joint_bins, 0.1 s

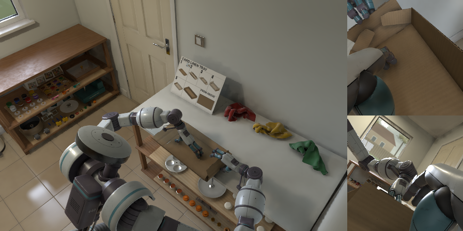R joints 83 62 -52 94 153 -64 -85, 687 -224 889, 1 71 -70, 1 70 71, 83, tips 22 3 153, 30 106 154, 6 106 154. L joints 94 39 -62 104 89 -70 -32, 685 19 797, 0 -2 -100, -3 100 -2, 119, tips 21 45 129, 30 -160 130, 6 -159 131. Torso joints 307. Base. Camera -144 -809 2293, 47 53 -71, 71 -70 -6

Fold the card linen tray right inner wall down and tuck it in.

125 127 132 128 127 128 129 136 128 129 128 128 128 128 128 128 128 128 128 128 128 128 128 128 255 128 128 128 128 128 128 128 128 128 128 128 128 128
